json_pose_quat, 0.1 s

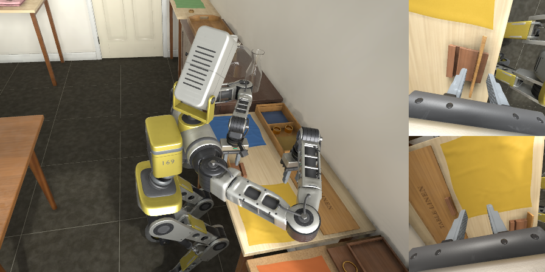R 367 -226 145, 0 0 -100, -100 10 0, 40. L 214 -21 62, 0 0 -100, -98 18 0, 41. Base. Camera -198 -786 936, 26 71 -65, 95 -29 6
{"right": {"position": [0.367, -0.226, 0.145], "rotation": [0.002, -0.671, 0.741, 0.000], "gripper": 0.040}, "left": {"position": [0.214, -0.021, 0.062], "rotation": [0.001, -0.640, 0.768, -0.001], "gripper": 0.041}, "base": [0.000, 0.000, 0.000]}

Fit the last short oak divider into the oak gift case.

{"left": {"position": [0.215, -0.021, 0.062], "rotation": [0.001, -0.641, 0.767, 0.000], "gripper": 0.038}}
